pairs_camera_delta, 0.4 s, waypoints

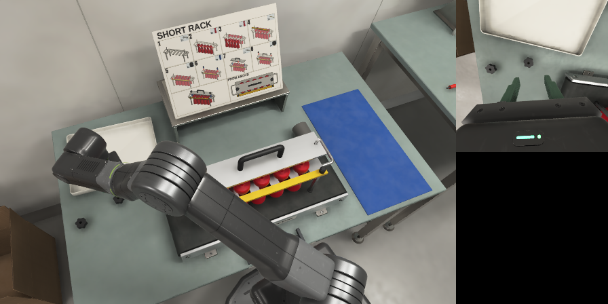R -358 97 1019, -2 50 87, 83 -48 29, 52. Base. Camera 1082, 1 -50 -87

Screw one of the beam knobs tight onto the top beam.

position x=-17 y=+63 z=+113 rotation rx=-0.2 ry=-0.9 rz=-1.6 | base forward=+0 left=+0 turn_left=+0.0
